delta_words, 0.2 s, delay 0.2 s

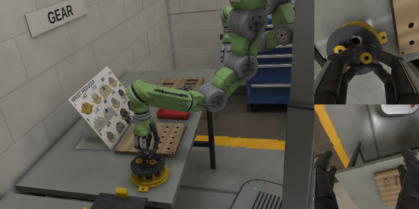R 360 616 1798, 0 100 0, -54 0 -84, 126, tips 18 -74 147, 18 74 147, -18 74 147, -18 -74 147. L -127 684 991, 0 100 0, 61 0 80, 0, tips 19 5 146, 18 -7 145, -18 -6 146, -18 6 146. Base. Camera 761, -6 44 90, 99 14 0

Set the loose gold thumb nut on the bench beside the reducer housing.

R right 0 tipaway 0 L up 4 cw 1t499493496i500509496m500511495r500489495 B500500500
